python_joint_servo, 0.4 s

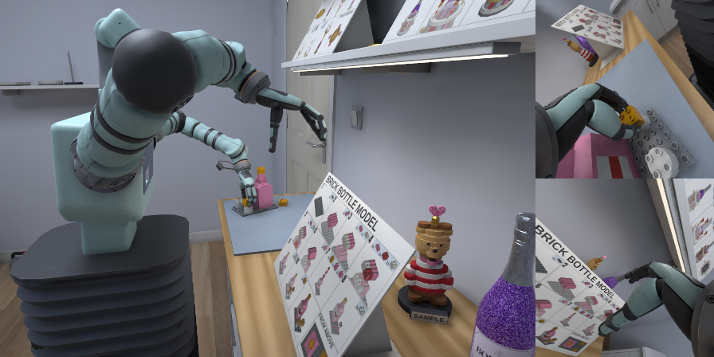R joints 122 87 -81 135 -148 124 -142, 413 -264 383, 16 -27 -95, 93 -27 23, 81, tips 13 -10 103, 18 89 104, 3 89 105. L joints 37 88 -52 116 122 -47 -37, 389 289 61, 1 -1 -100, -34 94 -1, 28, tips 13 -19 105, 17 -59 105, 4 -60 105. Torso joints 269. Base. Camera 228 -883 504, 19 94 -29, 98 -20 -2
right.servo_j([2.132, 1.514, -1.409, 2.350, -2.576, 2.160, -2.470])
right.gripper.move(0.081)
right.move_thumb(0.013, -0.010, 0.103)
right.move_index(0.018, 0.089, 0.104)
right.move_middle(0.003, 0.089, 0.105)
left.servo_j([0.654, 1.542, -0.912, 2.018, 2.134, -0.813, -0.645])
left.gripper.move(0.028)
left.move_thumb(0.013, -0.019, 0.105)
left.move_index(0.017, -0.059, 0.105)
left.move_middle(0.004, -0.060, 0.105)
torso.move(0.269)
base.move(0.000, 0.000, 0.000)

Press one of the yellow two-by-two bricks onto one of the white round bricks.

left.servo_j([0.654, 1.543, -0.912, 2.020, 2.133, -0.813, -0.645])
left.gripper.move(0.013)
left.move_thumb(0.014, -0.030, 0.103)
left.move_index(0.017, -0.052, 0.104)
left.move_middle(0.004, -0.057, 0.104)
